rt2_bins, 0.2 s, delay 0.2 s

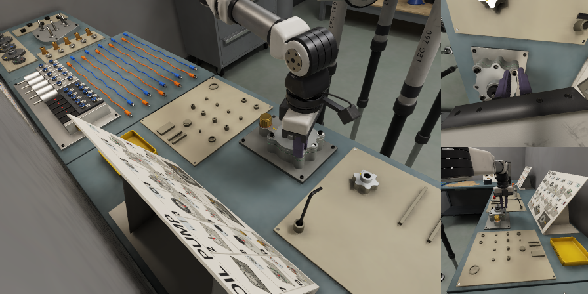R 601 208 65, 0 0 -100, 87 49 0, 16. Base. Camera 923 521 527, -28 -65 -71, -85 51 -13

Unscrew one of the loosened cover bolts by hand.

0 128 128 128 128 128 81 217 128 128 128
